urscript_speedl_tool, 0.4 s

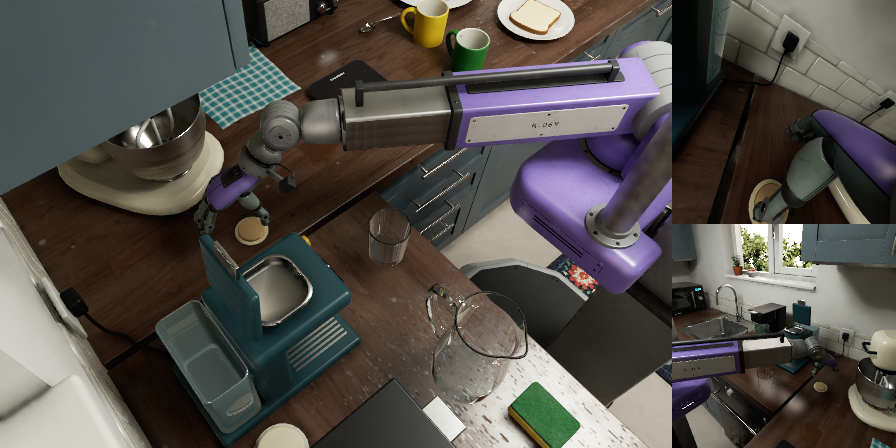R -190 881 577, 1 99 -13, -95 -3 -31, 93, tips 15 -10 122, 22 103 119, 4 105 123, -13 106 119, -29 102 98. Camera 952, 0 83 55, 100 0 0

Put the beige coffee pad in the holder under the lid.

speedl(in_tool([-0.061, -0.059, 0.035, 0.04, -0.24, 0.12]), a=5)
rq_move(1)
set_thumb([0.000, 0.000, 0.000])
set_index([0.000, 0.000, 0.000])
set_middle([0.000, 0.000, 0.000])
set_ring([0.000, 0.000, 0.000])
set_little([0.000, 0.000, 0.000])
